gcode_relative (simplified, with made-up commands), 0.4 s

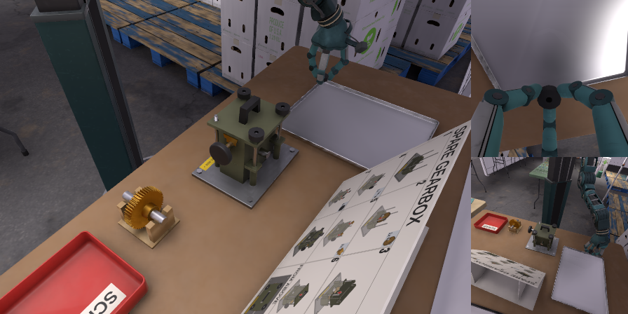R 515 -160 100, 0 0 -100, -100 7 0, 23, tips 0 -20 152, 18 10 151, -17 10 151. Base. Camera 120 -893 571, 14 69 -70, 98 -19 1

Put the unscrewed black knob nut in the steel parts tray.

G91 G1 X-0.2 Y-0.7 Z-22.5 A0.0 B0.0 C0.0 S21.8
M100 (index) -0.2 -1.1 0.8
